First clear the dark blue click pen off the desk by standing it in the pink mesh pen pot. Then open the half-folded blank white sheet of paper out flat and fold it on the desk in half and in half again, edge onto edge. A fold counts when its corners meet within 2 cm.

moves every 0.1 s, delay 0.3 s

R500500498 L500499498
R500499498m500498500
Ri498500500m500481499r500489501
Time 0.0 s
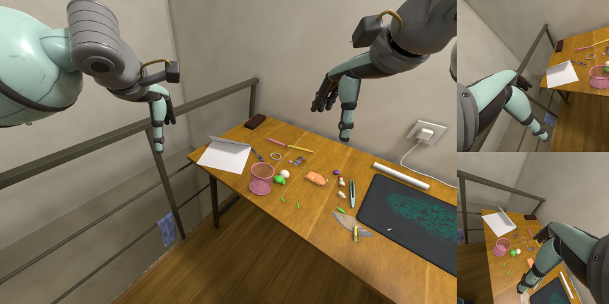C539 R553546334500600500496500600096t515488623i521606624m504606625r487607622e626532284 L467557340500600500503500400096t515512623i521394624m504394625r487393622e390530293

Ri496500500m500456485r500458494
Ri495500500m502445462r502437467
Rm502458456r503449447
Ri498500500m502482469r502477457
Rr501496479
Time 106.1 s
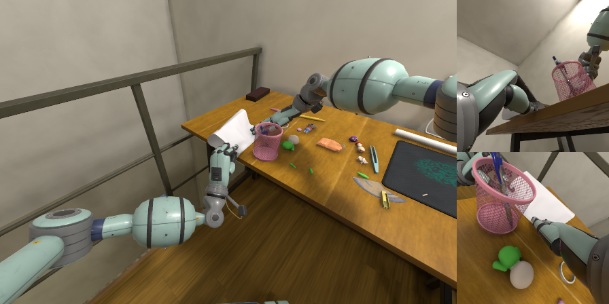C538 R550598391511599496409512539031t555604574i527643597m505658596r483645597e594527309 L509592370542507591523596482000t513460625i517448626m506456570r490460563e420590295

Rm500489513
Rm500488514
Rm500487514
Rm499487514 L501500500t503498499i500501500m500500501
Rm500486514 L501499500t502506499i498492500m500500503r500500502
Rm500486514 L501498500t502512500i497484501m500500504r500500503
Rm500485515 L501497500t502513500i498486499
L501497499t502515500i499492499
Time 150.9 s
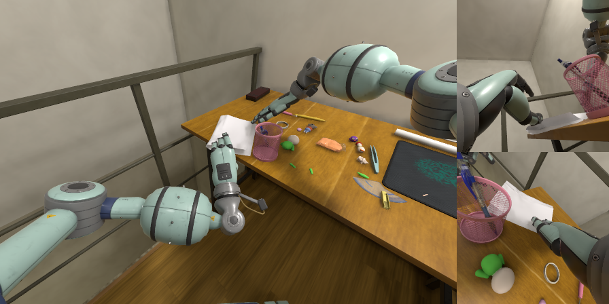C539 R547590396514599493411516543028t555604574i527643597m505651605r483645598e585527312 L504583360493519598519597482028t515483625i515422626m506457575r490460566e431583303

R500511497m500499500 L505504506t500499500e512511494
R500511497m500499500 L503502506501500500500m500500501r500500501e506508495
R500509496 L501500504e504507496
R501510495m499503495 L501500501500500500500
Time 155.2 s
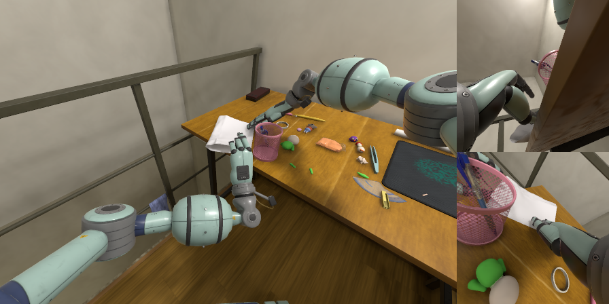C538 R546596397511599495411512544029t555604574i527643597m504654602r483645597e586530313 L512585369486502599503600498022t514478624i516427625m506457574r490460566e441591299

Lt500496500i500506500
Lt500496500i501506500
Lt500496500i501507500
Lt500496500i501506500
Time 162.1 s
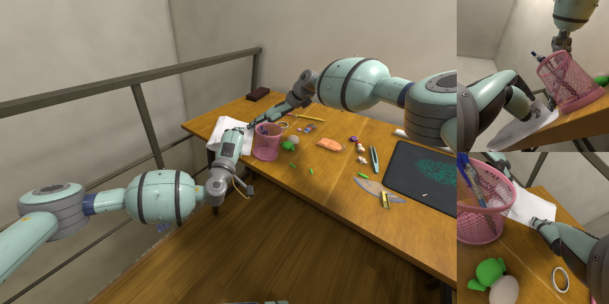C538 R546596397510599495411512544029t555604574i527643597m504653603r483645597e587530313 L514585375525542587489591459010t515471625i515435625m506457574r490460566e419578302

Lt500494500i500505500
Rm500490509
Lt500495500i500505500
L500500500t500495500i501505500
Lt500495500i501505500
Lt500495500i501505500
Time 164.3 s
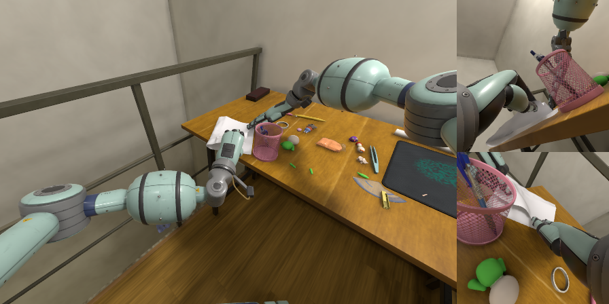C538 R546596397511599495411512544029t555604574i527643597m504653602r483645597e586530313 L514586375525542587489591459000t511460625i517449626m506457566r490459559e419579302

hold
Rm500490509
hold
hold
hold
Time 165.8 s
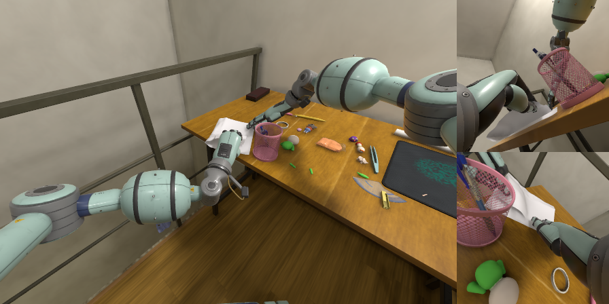C538 R545596397511599495412512545029t555604574i527643597m505652602r483645597e586530313 L512587376529542586486591460000t510459625i517449625m506456565r490458558e415578301

R500505496497503496500m498492508 L489501503500508500500m500500501e487493497
R500505497498504497500m497493508 L489501505500507499500e489493498
R500506497498504497500 L489501506500508500500
R501506497498504496500m496494506 L489500507500508500500
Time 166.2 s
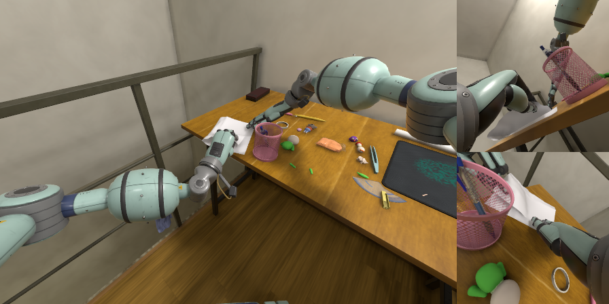C538 R544596397511599494413512548028t555604574i527643597m506652604r483645597e586529313 L508587377538542582482591462000t510459625i517449625m506456566r490458558e408575299

R500506497497504496500m496494506 L488500508500508500500
R500506497497504496500 L489499508500509500500
R500506497498504497500m495494506 L489500509500508500500t505490497
R500506498498504497500m495494506 L491499508500508500500
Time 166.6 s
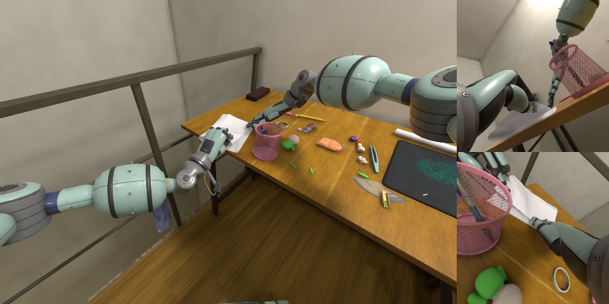C538 R544596397510599494416512552029t555604574i527643597m506652603r483645597e587528312 L504587379547542578478591464000t510459625i517449625m506456566r490458558e403573297

R500505498497504496500 L490500508499508500500
R500505498497504496500m495494506 L491499508500508500500i501508497
R501505497498504497500m495494506 L492500508500507500500
R501506497498504497500m495495505 L493500507500507500500
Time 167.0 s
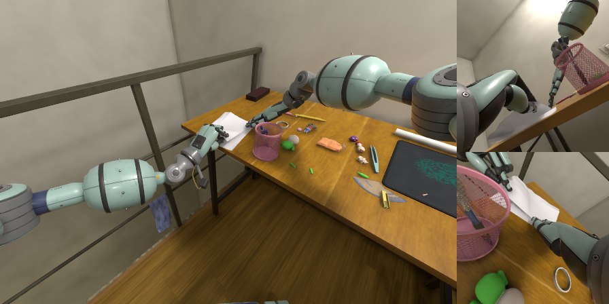C538 R543596397510599493418512556029t555604574i527643597m506653603r483645597e586527312 L500587383556542572474591467000t510459625i517450625m506456566r490458558e400572295

R502505498498504497500 L494499506500506500500
R501505498 L495499504499505500500
R501505498497503497500m495494506 L497499502499503500500
hold
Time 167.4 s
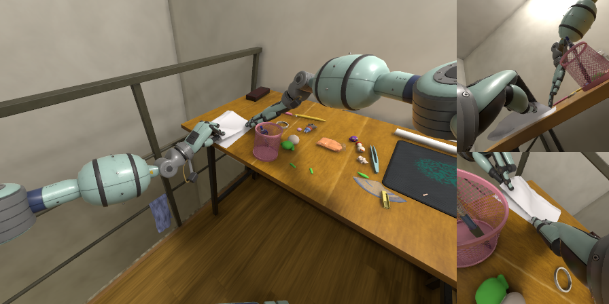C538 R542596397510599493420512559029t555604574i527643597m505653602r483645597e587526312 L497587387562542566471591470000t510460625i517451625m506456566r490458558e399571295

hold
R503505497498501497500 L500499498
hold
hold
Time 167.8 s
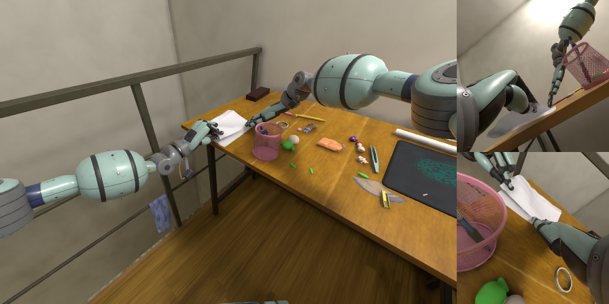C538 R542596397510599492421512560029t555604574i527643597m505653602r483645597e586526312 L496588388564543564470590470000t510460625i517451625m506456566r490458558e399569296

Rm495494506
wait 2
R503502497
R502499497
R502494497498501498500m495494507
R502488497499500499500
R503485495500500500500m498496504
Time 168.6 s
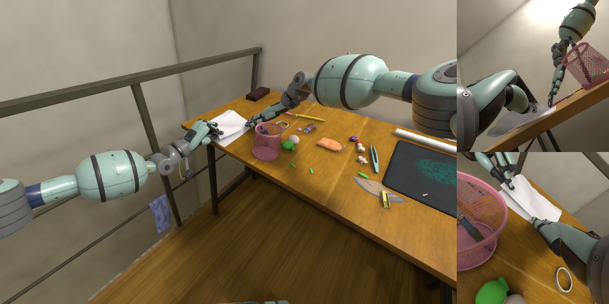C539 R542596397510599492421513560029t555604574i527643597m504653601r483645597e586526312 L496588387564543564470591470000t510460625i517451625m506456566r490458558e399569296

R504484492501499501500m502502498
R506485488502498501500m504505495
R507485486502497502500m504505495
R506489484501497502500m503503497
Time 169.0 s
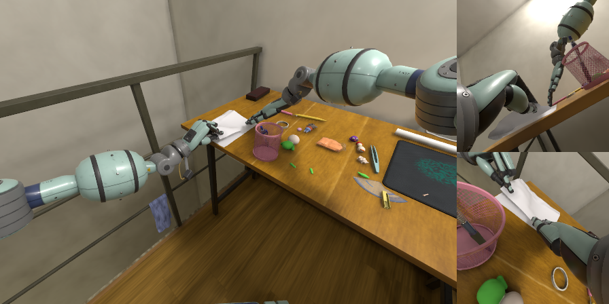C539 R543592396510599492421513560026t555604574i527643597m500647608r483645597e588523310 L496588387564543564470590470000t510460625i517451625m506456566r490458558e399569296

R503493483501497502500 L500498498
R497497481 L500496498
R494500482 L500494498500499500500
R494501485m500500499 L500492498501498500500
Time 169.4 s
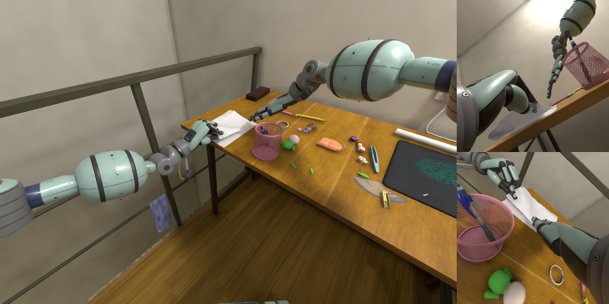C539 R545587391508600495418509557029t555604574i527643597m504653602r483645597e596519306 L496588387564543564470590470000t510460625i517451625m506456566r490458558e399569296

R496501489 L500492498500497500500
Rm500500499 L500491499
L500490498500498500500
L500492498501498500500
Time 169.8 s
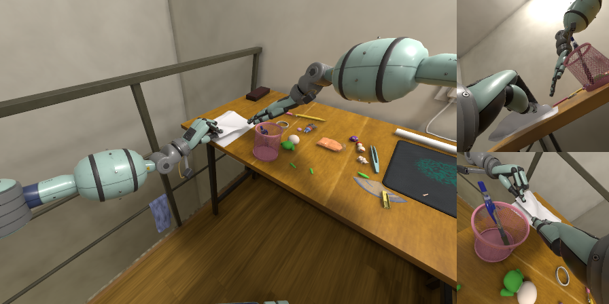C539 R543587385507600495417509556029t555604574i527643597m504653602r483645597e599516304 L496585387563542565470591470000t510460625i517451625m506456566r490458558e398569295

R500499497 L500495498
L500496498500499500500
hold
hold
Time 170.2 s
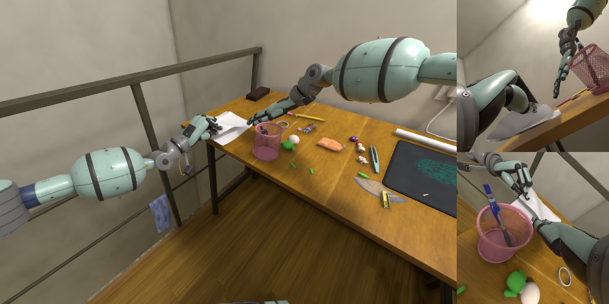C539 R543587385507600495418509556029t555604574i527643597m504653602r483645597e599516303 L495583388561542567471591469000t510460625i517451625m506456566r490458558e398569295

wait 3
L501498496
hold
L501498497
L501498498
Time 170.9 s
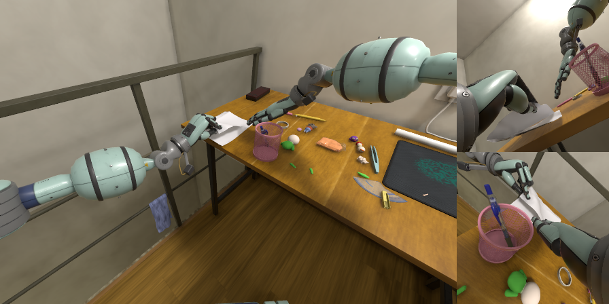C539 R543587384507600495418509556029t555604574i527643597m504653602r483645597e599516303 L495582388561542567471591469000t510460625i517451625m506456566r490458558e397569295

hold
R500499499
R500499500500498499500
R499498502500495499500
R499498506499491497500
R499498509498487496500
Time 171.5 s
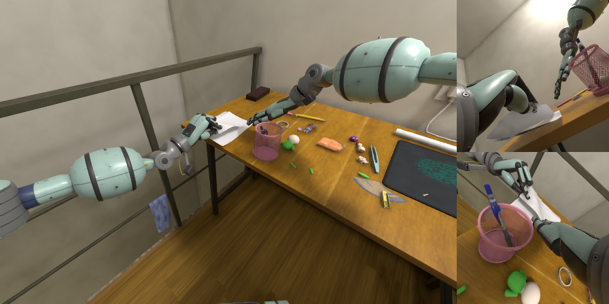C539 R543587385507600495417509556029t555604574i527643597m504653602r483645597e598516304 L495582387561542567471591469000t510460625i517451625m506456566r490458558e397569295

R498498510498485496500
R498498509498485496500
R499499507498486496500
R499501505499489496500
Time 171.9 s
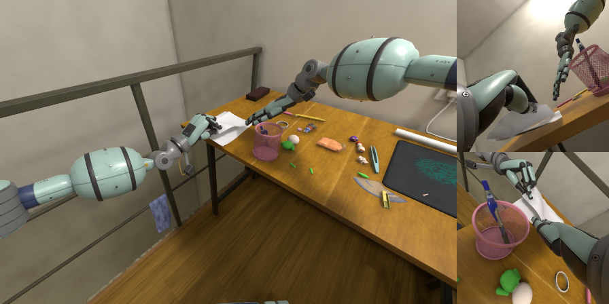C539 R542587388512599494411513543029t555604574i527643597m504653602r483645598e592521308 L495582387561542567471591469000t510460625i517451625m506456566r490458558e397569295

R499505501500493498500
R499507499500497499500
R500509497
R499509497
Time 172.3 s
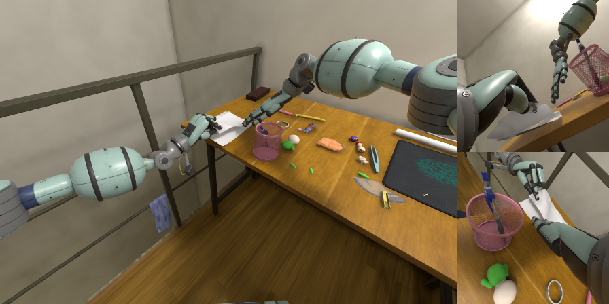C539 R542587392518598495405519525029t555604574i527643597m504653602r483645598e583526313 L495582387561542567471591469000t510460625i517451625m506456566r490458558e397569295

R499509497
R499509497
R500509497
R501508496
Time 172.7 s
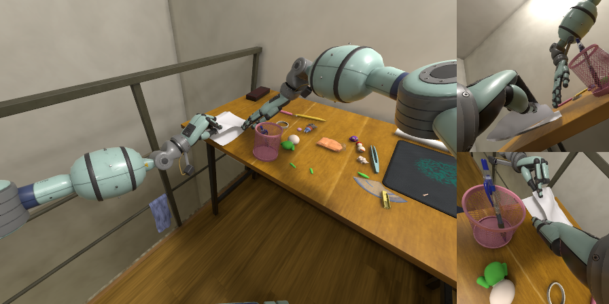C539 R542591392518598495405519524029t555604574i527643597m504653602r483645598e582528314 L495582387561542567471591469000t510460625i517451625m506456566r490458558e397569295

R501507496
R500507496
R500507497m500498503 L501497498
R500507497 L501497499
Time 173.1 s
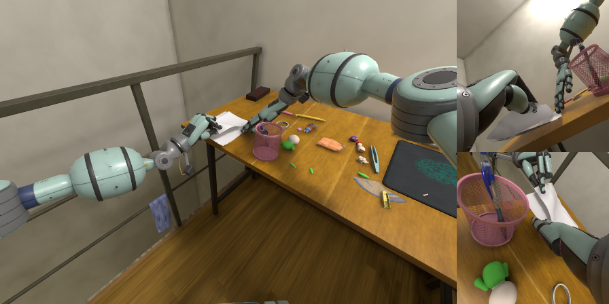C539 R541595393518598495405518524030t555604574i527643597m504654600r483645598e582530314 L495582387561542567471591469000t510460625i517451625m506456566r490458558e397569295

Rm500496506 L501494499
Rm499494508 L502492499500499500500
Rm499493509 L502490498
R501504495m499492509 L503490498500499500500
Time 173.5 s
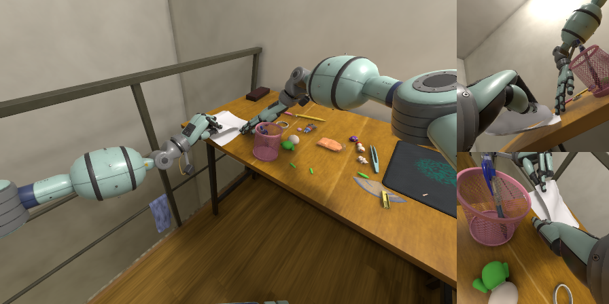C539 R541596393516599496404517524031t555604574i527643597m505658597r483645598e582531314 L495581388561542567471591469000t510460625i517451625m506456566r490458558e397568295

Rm499491510 L503493496499498500500
L505496494499498501500
R502504496m500490511 L505499492499499501500
Rm500490511 L505500492499499501500
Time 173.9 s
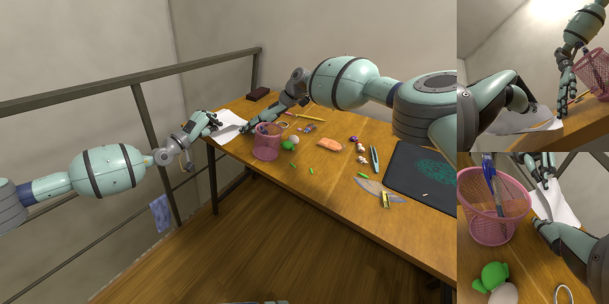C539 R541596393515599496404516524031t555604574i527643597m504657598r483645598e583531314 L496578388560542568472591468000t510460625i517451625m506456566r490458558e397567295

Rm501489512 L504503493498499501500
Rm501489512 L503504493498499502500
Rm501488513 L502505494
L501506495
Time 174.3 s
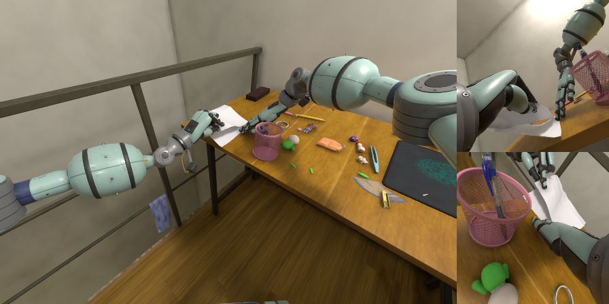C539 R541596393515599496404516524031t555604574i527643597m504656598r483645598e583531314 L498578385558544568471590466000t510460625i517451625m506456566r490458558e397566296

Rm501487513 L501508496499499501500
Rm501487513 L502507496
L502507496
Rm500487513 L501507496499500501500
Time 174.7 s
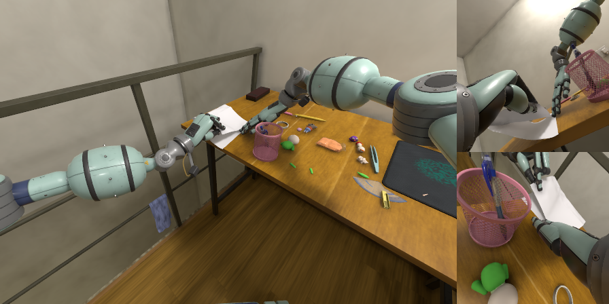C539 R541596393515599496404516524030t555604574i527643597m504655600r483645598e583531314 L498581383557546568470589464000t510460625i517451625m506456566r490458558e396566295

L501505497
L501502497
L501501498
hold
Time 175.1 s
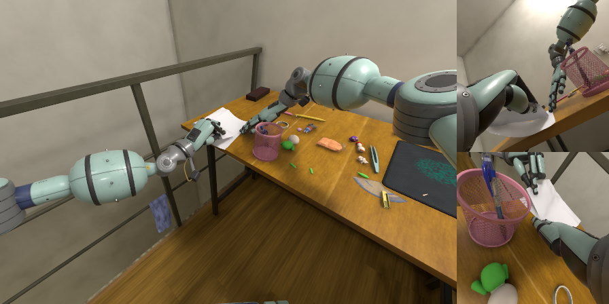C539 R541596393515599497404515524030t555604574i527643597m504654601r483645598e583531314 L498585382555548568469588463000t510460625i517451625m506456566r490458558e397567295

hold
Rm500487513 L501499499
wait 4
Rm501487513
L501499500
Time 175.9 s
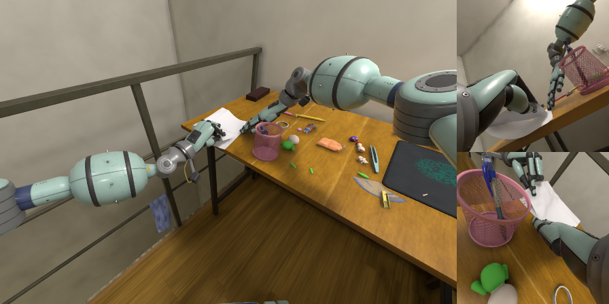C539 R540596393515599497404515524029t555604574i527643597m504654602r483645598e583531314 L498585382555548568469588463000t510460625i517451625m506456566r490458558e397568295

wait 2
Rm500488512
Rm500487512 Lt506488497
L500498500500499499500i502508497m500500499
L500496501500498497500e506502503
L499492503500497495500r500500499
L498489504500497493500t505488497m500500499
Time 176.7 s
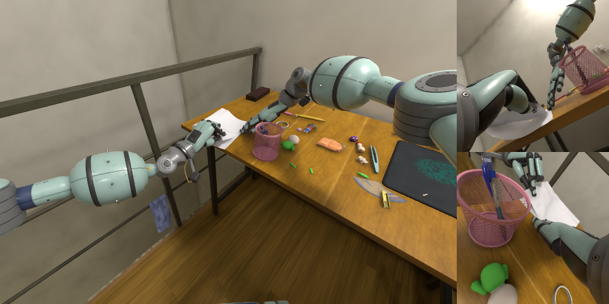C538 R540595393515599497404515524029t555604574i527643597m504653602r483645598e583531314 L498585382555548568470588463000t510459625i517451625m506455566r490458558e397568295

L497489505500497492500i500508497
L497489506500496491500
R503507494497501496500 L497488507500496491500
R503508493496503497500m500488511 L498489506500496491500
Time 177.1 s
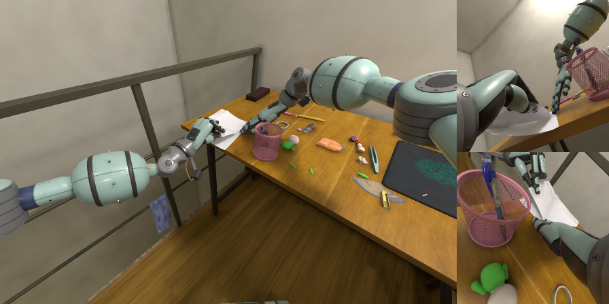C538 R540596393515599497404515524029t555604574i527643597m504653602r483645598e583531314 L497582384557543570479590461000t510459625i518451625m506455565r490458557e398569295

R502508492494505499500 L498488506501496490500
R501509492493505499500m501488511 L498489506502496489500
R501509491493506499500 L498489506502496488500e514510505
R501509490493506500500 L499489506502496488500
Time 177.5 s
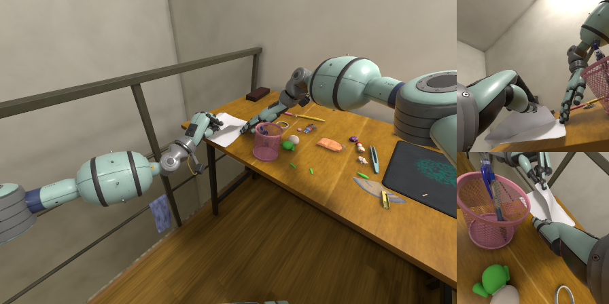C538 R540596392512599493405513527029t555604574i527643597m504653602r483645598e584531314 L496577387558535574494592461000t510459625i517451625m506456565r490458557e400572295

R501509490493506500500 L499489506502496489500
R501509491492506500500 L499490505502496490500
R501509490492506499500 L498491504502497492500
R500509490493505499500 L499495502501498494500
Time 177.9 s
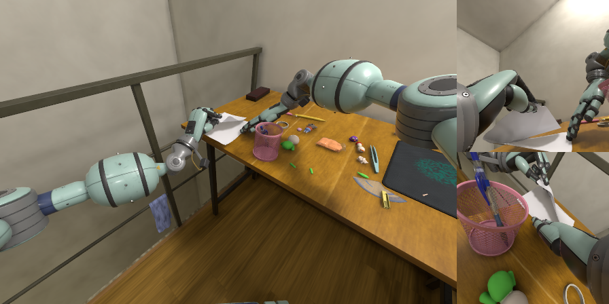C539 R539596390505599486407510535029t555604574i527643597m505653602r483645598e585532313 L495572390559524577511592463000t510460625i517451625m506456565r490458557e403576296

R501509491494503498500m499488512
R501508493495502498500 L501498500
R501508493
L500499499
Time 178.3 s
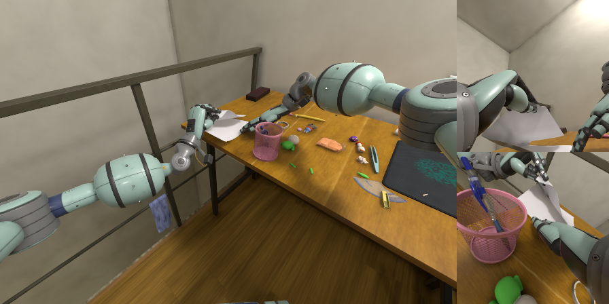C539 R538597389499598479409508541029t555604574i527643597m505653602r483645598e586533313 L495569392558517580521591465000t510460625i517451625m506455565r490458557e406578296

Rm499488512 L500500499
Rm499488512
hold
Rm498488512
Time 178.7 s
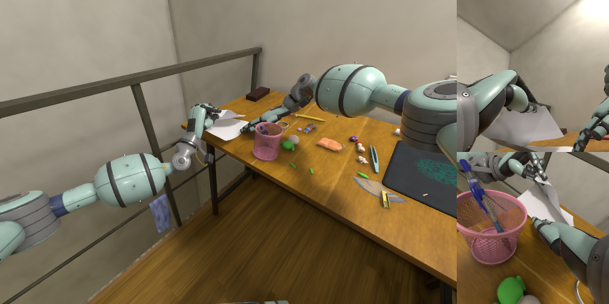C538 R538597388498598479410507542029t555604574i527643597m505654602r483645597e587533313 L495569392558517580521591465000t510460625i517451625m506456565r490458557e406578296

hold
L501500498
L502500497501500500500
L504501495502500501500
Rm498487512 L506502493502500501500
L508502491502500501500
L508502491502500501500
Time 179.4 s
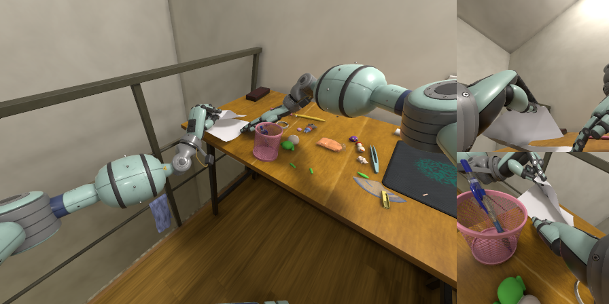C538 R538597388498598479410507542029t555604574i527643597m505654602r483645598e587533313 L495569391558516580520592466000t510460625i517451625m506455565r490458557e406578296

L507502491503500502500
L507503491503500502500
L506503492502500502500
L506505492501500503500
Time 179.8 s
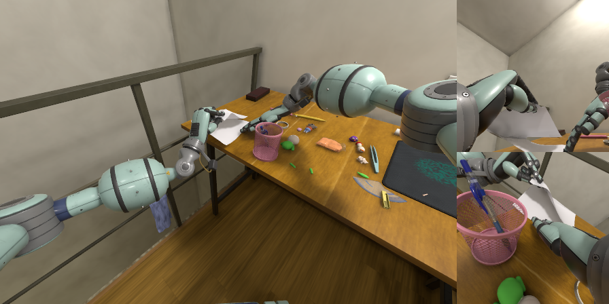C538 R538597388498598479410507542029t555604574i527643597m504653602r483645598e587533313 L498571388558515580519593469000t510460625i517451625m506456565r490458557e407580296

Rm498488512 L504506492500500504500e502498502
L503507492499501505500
L502507493499501505500
L502508493499501505500
